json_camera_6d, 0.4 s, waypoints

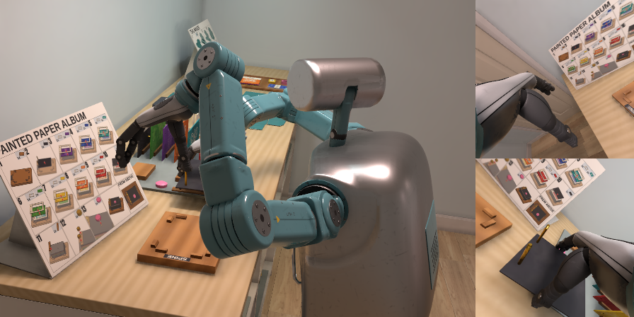R -98 48 1659, -9 93 35, -98 -14 12, 96, tips 15 -15 121, 20 108 123, 4 108 125. L -151 7 1113, -9 93 35, 99 11 -5, 96, tips 15 12 123, 21 -106 124, 4 -106 125. Base. Camera 717, 9 -93 -35
{"right": {"position": [-0.098, 0.048, 1.659], "rotation": [-0.165, 0.328, -0.930, -0.982, -0.142, 0.124], "gripper": 0.096, "thumb": [0.015, -0.015, 0.121], "index": [0.020, 0.108, 0.123], "middle": [0.004, 0.108, 0.125]}, "left": {"position": [-0.151, 0.007, 1.113], "rotation": [0.083, -0.346, 0.934, 0.993, 0.111, -0.047], "gripper": 0.096, "thumb": [0.015, 0.012, 0.123], "index": [0.021, -0.106, 0.124], "middle": [0.004, -0.106, 0.125]}, "base": [0.000, 0.000, 0.000]}

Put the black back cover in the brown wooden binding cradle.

{"right": {"position": [-0.101, 0.069, 1.604], "rotation": [-0.164, 0.329, -0.930, -0.982, -0.139, 0.124], "gripper": 0.093, "thumb": [0.014, 0.002, 0.124], "index": [0.020, 0.092, 0.128], "middle": [0.004, 0.099, 0.126]}, "left": {"position": [-0.152, 0.007, 1.113], "rotation": [0.083, -0.347, 0.934, 0.993, 0.111, -0.047], "gripper": 0.096, "thumb": [0.015, 0.012, 0.123], "index": [0.021, -0.106, 0.124], "middle": [0.004, -0.106, 0.125]}, "base": [0.000, 0.000, 0.000]}
